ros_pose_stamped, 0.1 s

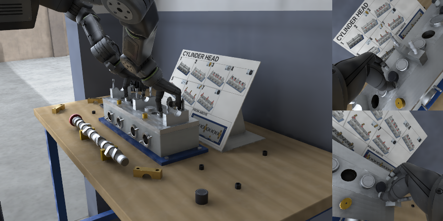R 440 -258 126, 0 0 -100, 97 -25 0, 25, tips 13 14 104, 12 65 106, 6 37 62, -8 33 54, -18 32 48. L 441 -15 121, 0 0 -100, -97 25 0, 25, tips 13 -13 105, 13 -65 106, 5 -36 61, -8 -34 53, -18 -33 47. Base. Camera -74 -1106 442, 49 82 -30, 85 -52 -3
right_pose: {position: {x: 0.4404, y: -0.2577, z: 0.1262}, orientation: {x: 0.791, y: 0.611, z: 0.000, w: 0.002}}
right_gripper: {position: 0.0245}
right_thumb: {thumb_x: 0.0125, thumb_y: 0.0138, thumb_z: 0.1044}
right_index: {index_x: 0.0124, index_y: 0.0651, index_z: 0.1056}
right_middle: {middle_x: 0.0056, middle_y: 0.0368, middle_z: 0.0617}
right_ring: {ring_x: -0.0083, ring_y: 0.0332, ring_z: 0.0544}
right_little: {little_x: -0.0180, little_y: 0.0323, little_z: 0.0482}
left_pose: {position: {x: 0.4407, y: -0.0149, z: 0.1213}, orientation: {x: 0.614, y: -0.789, z: -0.001, w: 0.002}}
left_gripper: {position: 0.0246}
left_thumb: {thumb_x: 0.0126, thumb_y: -0.0133, thumb_z: 0.1047}
left_index: {index_x: 0.0128, index_y: -0.0645, index_z: 0.1056}
left_middle: {middle_x: 0.0052, middle_y: -0.0364, middle_z: 0.0615}
left_ring: {ring_x: -0.0080, ring_y: -0.0341, ring_z: 0.0526}
left_little: {little_x: -0.0177, little_y: -0.0331, little_z: 0.0473}
base: {forward: 0.0000, left: 0.0000, turn_left: 0.000}

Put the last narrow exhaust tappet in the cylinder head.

right_pose: {position: {x: 0.4329, y: -0.2667, z: 0.1705}, orientation: {x: 0.780, y: 0.625, z: -0.002, w: 0.002}}
right_gripper: {position: 0.0312}
right_thumb: {thumb_x: 0.0125, thumb_y: 0.0089, thumb_z: 0.1044}
right_index: {index_x: 0.0123, index_y: 0.0692, index_z: 0.1056}
right_middle: {middle_x: 0.0055, middle_y: 0.0366, middle_z: 0.0625}
right_ring: {ring_x: -0.0083, ring_y: 0.0333, ring_z: 0.0552}
right_little: {little_x: -0.0178, little_y: 0.0321, little_z: 0.0492}
left_pose: {position: {x: 0.4605, y: 0.0039, z: 0.1383}, orientation: {x: 0.630, y: -0.777, z: -0.002, w: 0.002}}
left_gripper: {position: 0.0307}
left_thumb: {thumb_x: 0.0126, thumb_y: -0.0093, thumb_z: 0.1047}
left_index: {index_x: 0.0128, index_y: -0.0695, index_z: 0.1056}
left_middle: {middle_x: 0.0052, middle_y: -0.0365, middle_z: 0.0620}
left_ring: {ring_x: -0.0080, ring_y: -0.0341, ring_z: 0.0542}
left_little: {little_x: -0.0177, little_y: -0.0331, little_z: 0.0483}
base: {forward: -0.0001, left: -0.0001, turn_left: 0.000}
